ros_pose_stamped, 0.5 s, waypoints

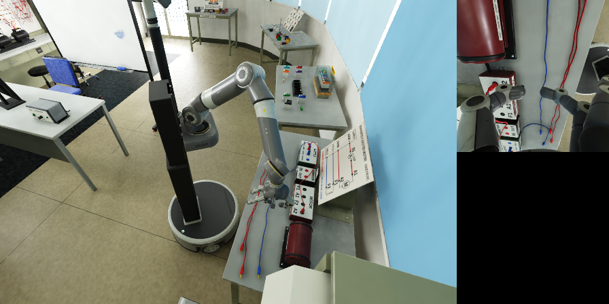R 339 -507 142, 12 -1 -99, -81 58 -10, 25, tips 0 -25 158, 30 125 157, 0 23 160, -30 124 157. Base. Camera -4 -1007 1062, 16 70 -70, 97 -25 -3
pose: {position: {x: 0.3392, y: -0.5073, z: 0.1416}, orientation: {x: -0.457, y: 0.888, z: -0.030, w: 0.051}}
gripper: {position: 0.0252}
thumb: {thumb_x: 0.0000, thumb_y: -0.0255, thumb_z: 0.1582}
index: {index_x: 0.0303, index_y: 0.1250, index_z: 0.1568}
middle: {middle_x: 0.0000, middle_y: 0.0230, middle_z: 0.1601}
ring: {ring_x: -0.0303, ring_y: 0.1245, ring_z: 0.1569}
base: {forward: 0.0000, left: 0.0000, turn_left: 0.000}

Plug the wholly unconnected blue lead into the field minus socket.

pose: {position: {x: 0.2273, y: -0.6531, z: 0.0810}, orientation: {x: -0.520, y: 0.846, z: -0.053, w: -0.108}}
gripper: {position: 0.0250}
thumb: {thumb_x: 0.0000, thumb_y: -0.0254, thumb_z: 0.1583}
index: {index_x: 0.0303, index_y: 0.1242, index_z: 0.1574}
middle: {middle_x: 0.0000, middle_y: 0.0236, middle_z: 0.1604}
ring: {ring_x: -0.0303, ring_y: 0.1244, ring_z: 0.1573}
